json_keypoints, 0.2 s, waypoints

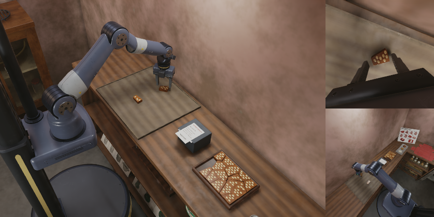R 636 116 48, 0 -1 -100, 67 -75 0, 63. Base. Camera -22 -1029 1130, 36 63 -69, 87 -49 0
{"arm": {"points": [636.4, 116.8, 167.6, 608.5, 147.0, 47.5, 663.7, 85.1, 47.8]}, "base": [0.0, 0.0, 0.000]}

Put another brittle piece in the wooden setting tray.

{"arm": {"points": [635.2, 116.8, 165.8, 607.4, 147.0, 45.6, 662.6, 85.1, 45.9]}}
